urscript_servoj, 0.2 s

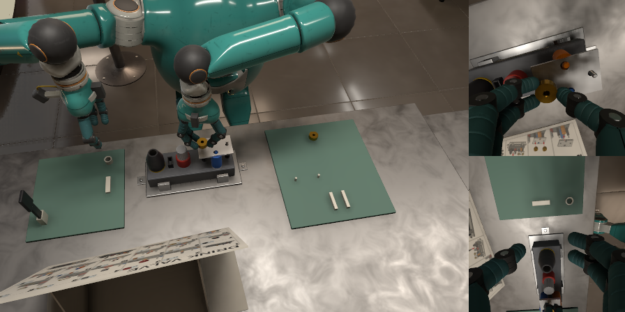R joints 118 87 -56 105 114 -112 -127, 446 -292 205, 0 1 -100, -100 1 0, 48, tips 0 -33 146, 12 32 146, -12 32 147. L joints 144 34 -90 86 -60 85 152, 453 -71 132, 0 0 -100, 30 95 0, 18, tips 0 19 145, 12 -17 146, -12 -15 146. Torso joints 376. Base. Camera 979 -81 821, -56 9 -82, 16 99 1
servoj([2.0673, 1.5192, -0.9807, 1.8365, 1.9817, -1.9596, -2.2104]) # right
rq_move(158) # right
set_thumb([0.000, -0.033, 0.146]) # right
set_index([0.012, 0.032, 0.146]) # right
set_middle([-0.012, 0.032, 0.147]) # right
servoj([2.5210, 0.5868, -1.5772, 1.4948, -1.0547, 1.4752, 2.6465]) # left
rq_move(220) # left
set_thumb([0.000, 0.019, 0.145]) # left
set_index([0.012, -0.017, 0.146]) # left
set_middle([-0.012, -0.015, 0.146]) # left
set_torso([0.376])
set_base([0.000, 0.000, 0.0000])

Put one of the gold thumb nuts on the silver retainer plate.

rq_move(157) # right
set_index([0.012, 0.031, 0.146]) # right
servoj([2.5183, 0.5863, -1.5785, 1.4973, -1.0569, 1.4718, 2.6479]) # left
rq_move(249) # left
set_thumb([0.000, 0.014, 0.143]) # left
set_index([0.012, -0.012, 0.145]) # left
set_middle([-0.012, -0.010, 0.145]) # left
